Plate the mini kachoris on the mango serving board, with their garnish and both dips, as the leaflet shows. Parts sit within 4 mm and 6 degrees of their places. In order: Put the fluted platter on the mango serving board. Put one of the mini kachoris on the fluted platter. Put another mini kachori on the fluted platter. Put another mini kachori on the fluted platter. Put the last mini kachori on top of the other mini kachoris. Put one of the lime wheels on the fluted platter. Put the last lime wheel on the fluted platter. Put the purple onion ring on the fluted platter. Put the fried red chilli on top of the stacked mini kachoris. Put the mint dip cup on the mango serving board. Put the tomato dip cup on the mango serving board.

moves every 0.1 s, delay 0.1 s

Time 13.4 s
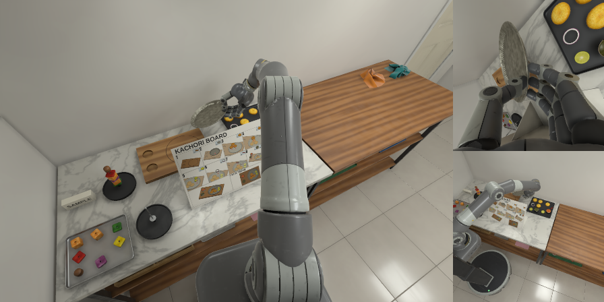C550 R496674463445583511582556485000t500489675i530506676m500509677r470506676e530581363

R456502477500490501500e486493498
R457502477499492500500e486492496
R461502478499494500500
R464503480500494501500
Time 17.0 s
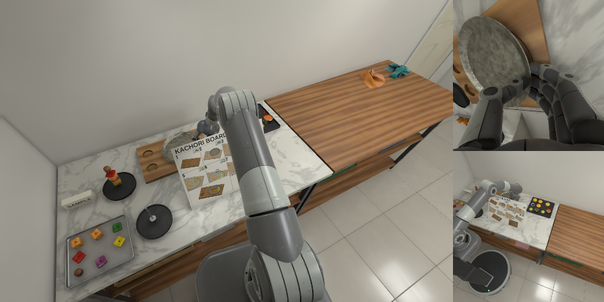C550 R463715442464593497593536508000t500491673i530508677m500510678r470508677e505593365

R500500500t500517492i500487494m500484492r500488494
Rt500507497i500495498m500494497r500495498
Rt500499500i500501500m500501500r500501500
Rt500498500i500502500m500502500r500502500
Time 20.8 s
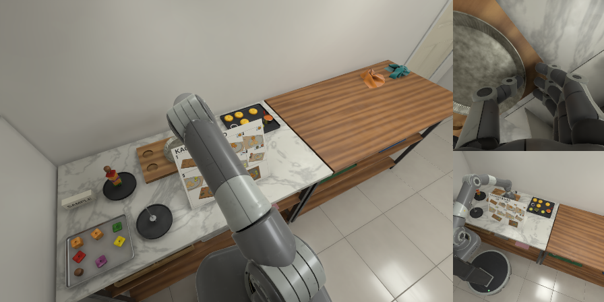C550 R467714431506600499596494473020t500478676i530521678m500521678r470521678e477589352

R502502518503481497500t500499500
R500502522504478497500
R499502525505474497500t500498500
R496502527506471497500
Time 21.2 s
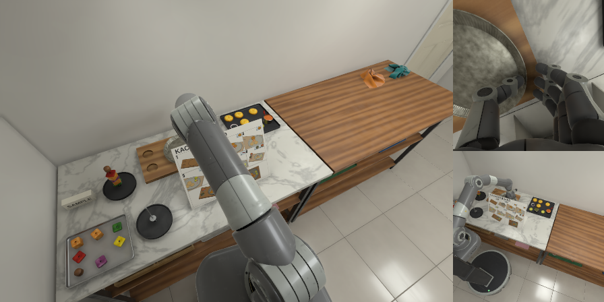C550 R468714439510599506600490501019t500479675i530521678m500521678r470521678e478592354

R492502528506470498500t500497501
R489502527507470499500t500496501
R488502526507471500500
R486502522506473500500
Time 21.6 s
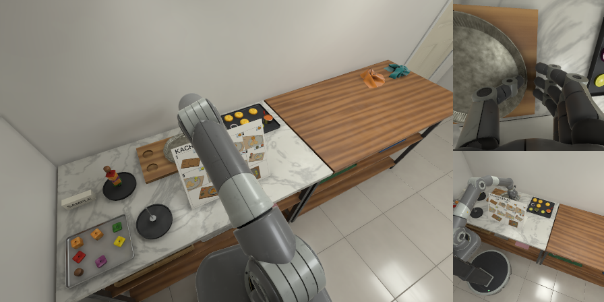C550 R465714451507598518589485543019t500479675i530521678m500521678r470521678e481595357

R485502519506475501500t500496502
R485502515506478501500t500496502
R487503512505481501500
R489503511503484502500t500496502
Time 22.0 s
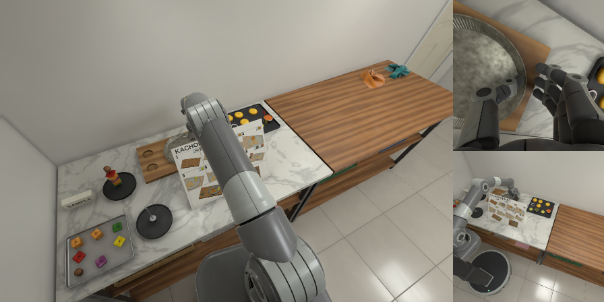C550 R458714459498596527567481572021t500477675i530521678m500521678r470521678e486597359

R492503510503488502500
R495504508502492501500
R498504507501496501500
R500504506
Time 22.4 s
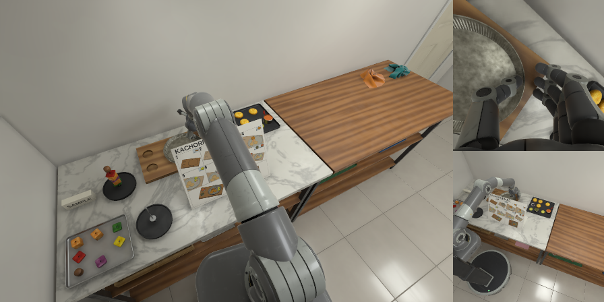C550 R454713464491595530552479583022t500476676i530521678m500521678r470521678e489600362

R501505504501499500500
hold
R501505501t500499501
hold
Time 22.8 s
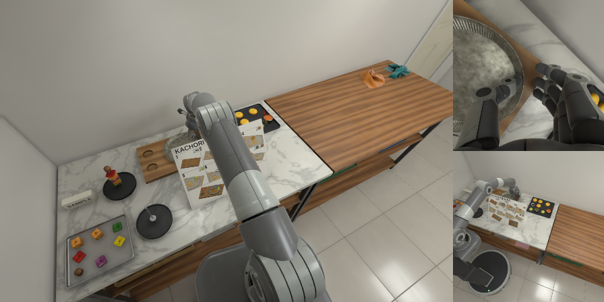C550 R454713465490595530551479584023t500475677i530521678m500521678r470521678e490601363

Rt500500501
R501504501t500501500
R501495501
R503484501500501500500
R509470499500504500500t500501499
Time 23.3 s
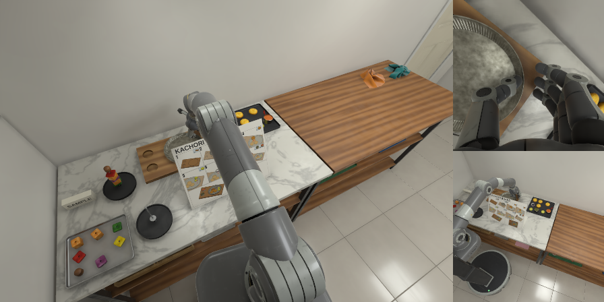C550 R455712465490595530551479584023t500475677i530521678m500521678r470521678e491600362

R518462497499507500500
R528458495498512501500t500501499
R538456494496518501500
R543455494495521502500e515466490
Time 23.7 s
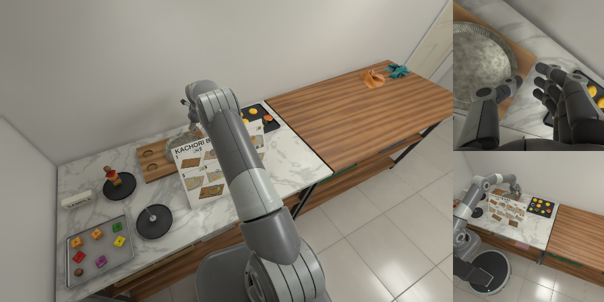C550 R463697464492595530560481577022t500476676i530521678m500521678r470521678e493586359

R546455493495523503500
R548455493495525503500
R548455493496526503500
R547456493496526504500
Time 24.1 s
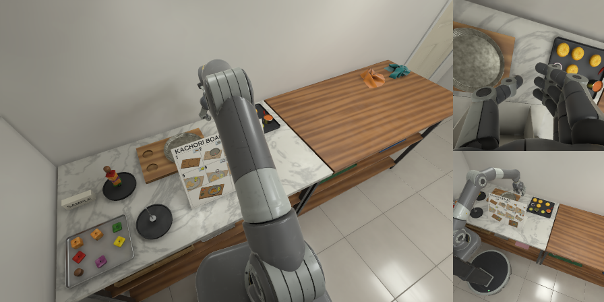C550 R482677460497597525584488553021t500477676i530521678m500521678r470521678e499571353

R547456493496525504500
R546457493497523504500
R543459493497520504500
R537464494498516503500
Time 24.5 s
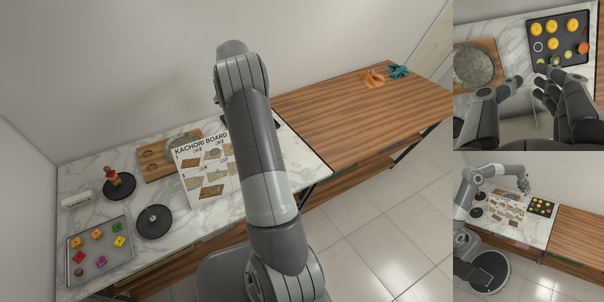C550 R503658457500598522598496519021t500477676i530521678m500521678r470521678e506560348

R530471496499512502500
R520478497499508501500
R512484498499504500500
R505491499
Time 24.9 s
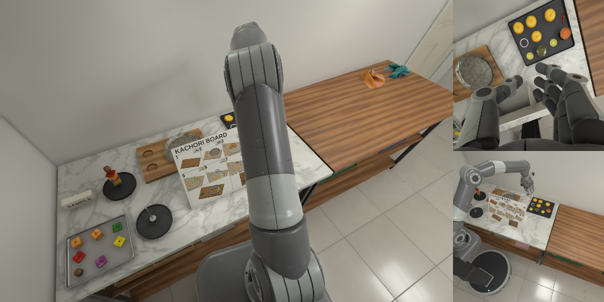C550 R516644455500598521600500499021t500477676i530521678m500521678r470521678e510555345

R502496500
hold
hold
R500500500
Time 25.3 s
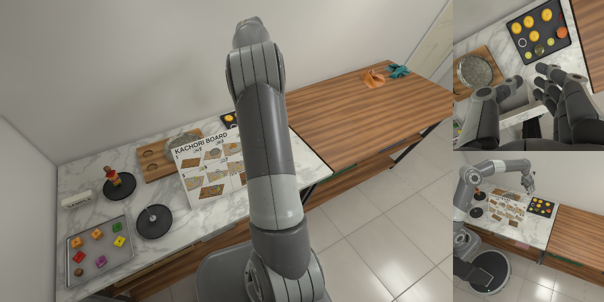C550 R518642455501598520600500498021t500477676i530521678m500521678r470521678e511554344

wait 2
B494500500
B487500500
B486500500
B493500499
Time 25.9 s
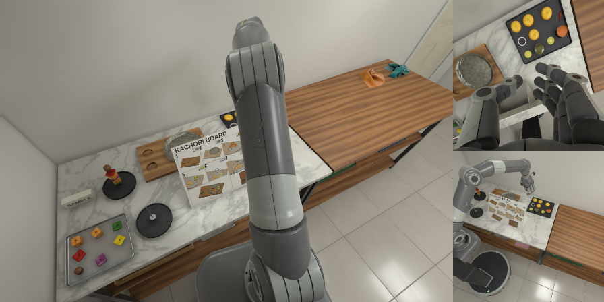C550 R518642455501598520600500498021t500477676i530521678m500521678r470521678e511555344

B499500495
B501500488
B500500480
B500500473
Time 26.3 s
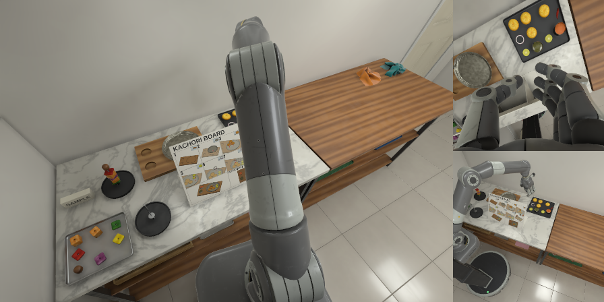C550 R518642455501598520600500498021t500477676i530521678m500521678r470521678e511554344

R502499500 B500500466
B500500460
B500500453
R501499499500501501500 B500500447
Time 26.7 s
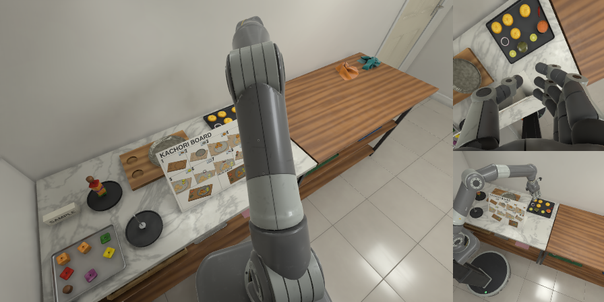C550 R518642455501598520600500498021t500477676i530521678m500521678r470521678e511555344

B500500442
R501500500500500500500 B500500437
B500500432
R501500500 B500500428
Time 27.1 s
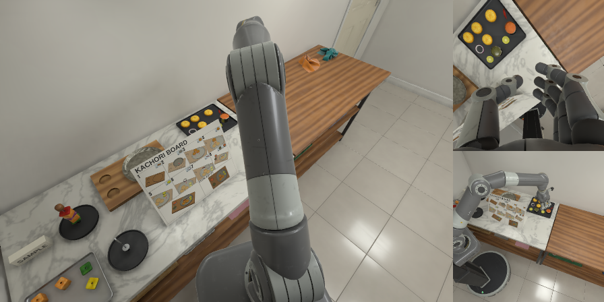C550 R518642455500598520600500497021t500477676i530521678m500521678r470521678e511555344

B500500425
B500500422
B500500420
B500500419
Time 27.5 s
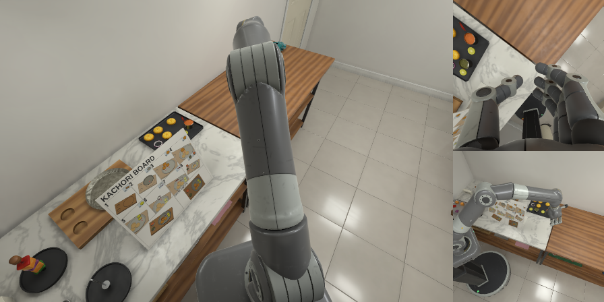C550 R518642455501598520600500498021t500477676i530521678m500521678r470521678e511555345

B500500418
B500500418
B500500419
B500500420
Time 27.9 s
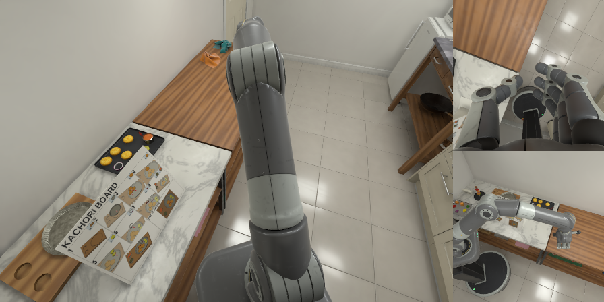C550 R518642455500598520600500498021t500477676i530521678m500521678r470521678e511555345

B500500422
B500500425
B500500428
B500500432
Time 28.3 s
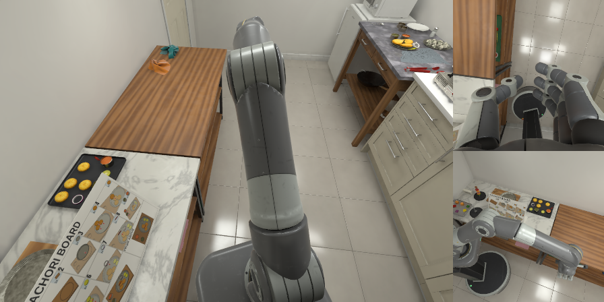C550 R518642455500598520600500498021t500477676i530521678m500521678r470521678e511555345

B500500436
B500500441
B500500447
B500500453
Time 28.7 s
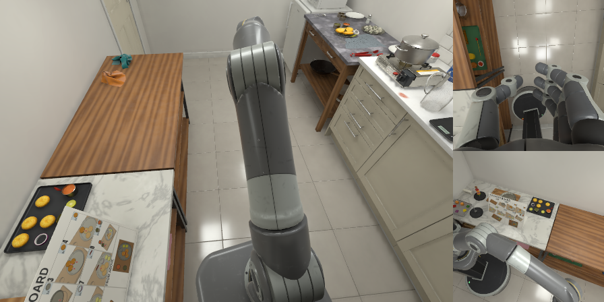C550 R518642455500598520600500498021t500477676i530521678m500521678r470521678e511555345

R499500499 B500500460
B500500466
B500500473
R499500500 B500500480
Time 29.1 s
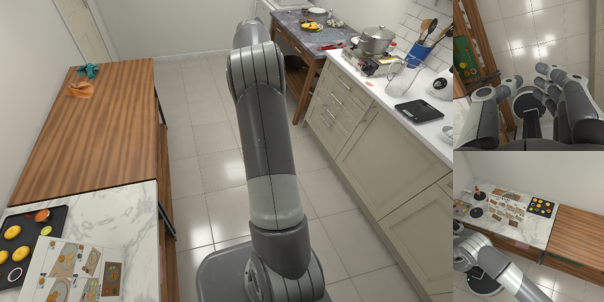C550 R518642455500598520600500498021t500477676i530521678m500521678r470521678e511554344

B500500487
R498500500
B506500499
B516500501
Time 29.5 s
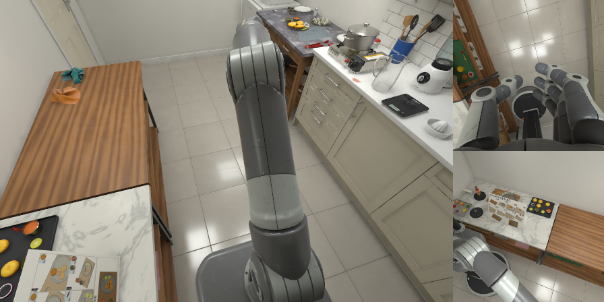C550 R518642455500598520600500498021t500477676i530521678m500521678r470521678e511555344

B528500501
B539500501
B549500500
R500500501 B556500500
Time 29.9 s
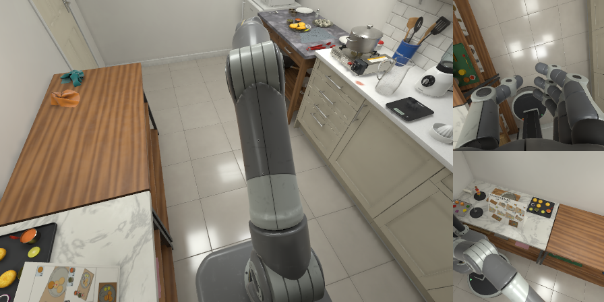C550 R518642455500598520600500498021t500477676i530521678m500521678r470521678e511554345

B561500500
B563500500
B562500500
B559500500
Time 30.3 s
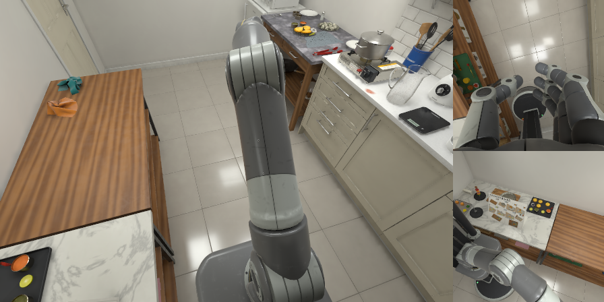C550 R518642455500598520600500498021t500477676i530521678m500521678r470521678e511554344

B554500500
B547500500
B538500500
B526500500
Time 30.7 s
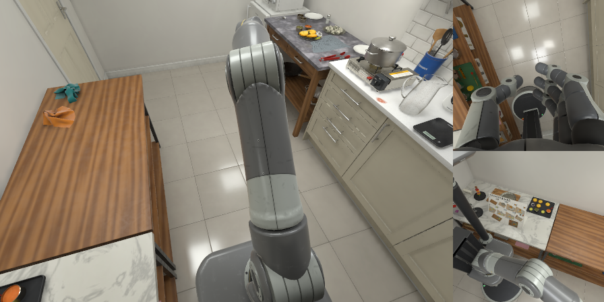C550 R518642455501598520600500498021t500477676i530521678m500521678r470521678e511555344

B514500500
B504500502
B499500506
B499500513
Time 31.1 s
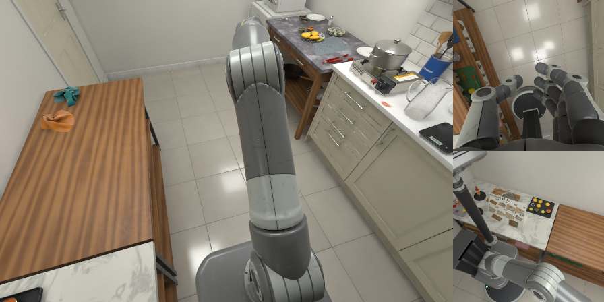C550 R518642455501598520600500498021t500477676i530521678m500521678r470521678e511555344

B500500520
R498501501 B500500527
B500500533
R499499499 B500500539
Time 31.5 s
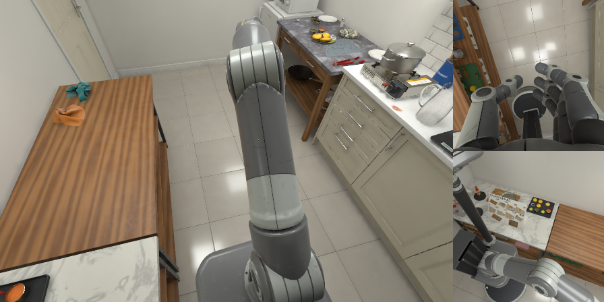C550 R518642455500598520600500498021t500477676i530521678m500521678r470521678e511555344

B500500545
R499500500 B500500550
B500500555
B500500560
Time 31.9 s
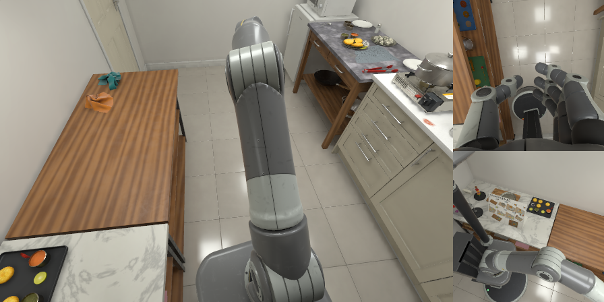C550 R517642455500598520600500498021t500477676i530521678m500521678r470521678e511555344

R499500499 B500500565
B500500569
B500500572
R500499500500499500500 B500500575
